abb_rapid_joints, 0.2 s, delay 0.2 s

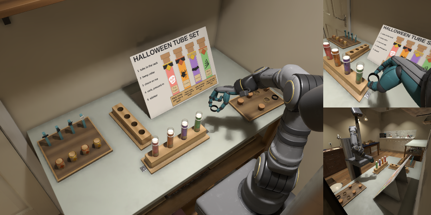R joints 54 8 14 123 55 56 -74, 400 -91 173, -7 49 -87, 99 15 0, 14, tips 13 20 104, 13 57 105, 5 37 53. Torso joints 593. Base. Camera -69 493 960, 55 -39 -74, -57 -82 0
MoveAbsJ [53.7,8.5,14.5,122.8,55.5,56.4,-73.6], vmax, fine, tool0;
g_MoveTo 14.5;
Set_thumb [13.2,20.1,104.3];
Set_index [13.1,57.3,105.4];
Set_middle [5.3,36.9,53.2];
Set_torso [592.6];
Set_base [0.0,0.0,0.0];

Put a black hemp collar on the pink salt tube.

MoveAbsJ [43.1,-6.5,23.2,130.8,61.5,51.1,-60.5], vmax, fine, tool0;
g_MoveTo 0.1;
Set_thumb [15.0,37.6,99.4];
Set_index [15.3,40.2,99.4];
Set_middle [5.3,37.8,52.6];
Set_base [0.1,-0.1,0.0];
